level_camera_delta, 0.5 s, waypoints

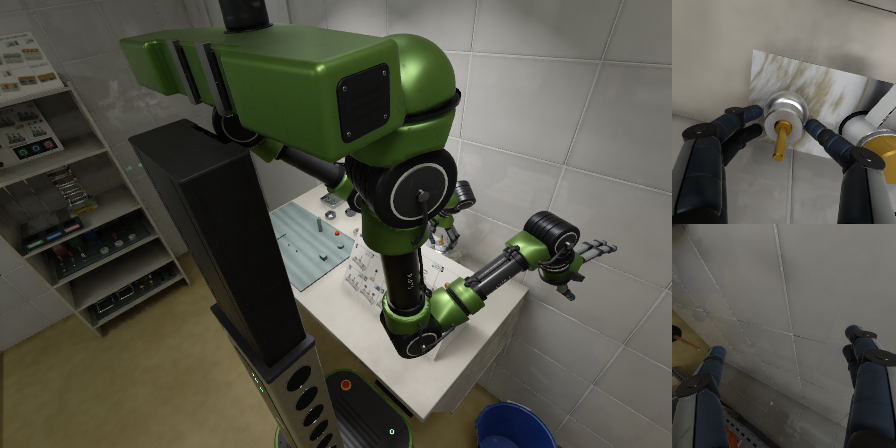R 538 645 543, 82 50 26, 44 -86 28, 126, tips 0 -75 146, 12 74 147, -12 74 147. L 292 835 894, 7 100 -6, -75 10 66, 47, tips 0 32 145, 12 -32 147, -12 -31 147. Base. Camera 939, -7 61 79, 99 12 0

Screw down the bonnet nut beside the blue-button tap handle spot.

R500500500t500500500i500500500m500500500 L498499500501464501501t500500500i500501500m500500500 B500501500
